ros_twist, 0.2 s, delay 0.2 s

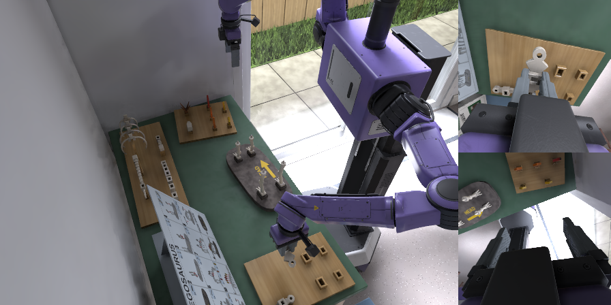R 429 -290 1114, 0 0 -100, 0 -100 0, 94. L 434 399 887, 0 0 -100, -99 -17 0, 21. Base. Camera 661 829 1822, -12 -67 -74, -98 22 -4

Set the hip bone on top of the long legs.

right_twist: {linear: {x: 0.000, y: 0.000, z: 0.000}, angular: {x: 0.00, y: 0.00, z: 0.00}}
right_gripper: {position: 0.094}
left_twist: {linear: {x: -0.017, y: -0.069, z: 0.046}, angular: {x: 0.00, y: 0.00, z: 0.68}}
left_gripper: {position: 0.000}
cmd_vel: {linear: {x: 0.000, y: 0.000}, angular: {z: 0.00}}
